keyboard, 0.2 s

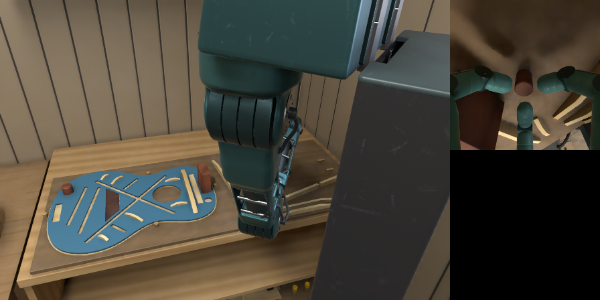R 132 626 839, 0 100 0, 43 0 -90, 31, tips 0 -24 136, 20 12 136, -20 12 136. Base. Camera 665, 0 52 85, 100 0 0

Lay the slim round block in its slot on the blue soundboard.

> a1 f8 w1 z2
